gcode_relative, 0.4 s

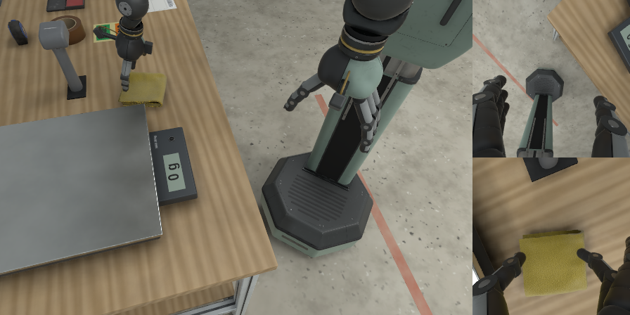R 404 -659 950, 12 -24 -96, -88 -47 1, 78, tips 0 -49 145, 23 102 129, 0 47 147, -23 102 129. L 482 -61 1167, 0 0 -100, 0 -100 0, 126, tips 0 76 145, 23 -74 147, 0 -74 147, -23 -74 147. Camera 895 -34 1566, -52 -26 -81, -49 87 4

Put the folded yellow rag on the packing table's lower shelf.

T1 G91 G1 X-8.5 Y17.8 Z-6.1 A2.7 B2.6 C0.8 S66.7
T1 M100 (thumb) 0.0 7.5 0.0
T1 M100 (middle) 0.0 -7.0 0.0
T2 G91 G1 X-0.1 Y-0.2 Z0.0
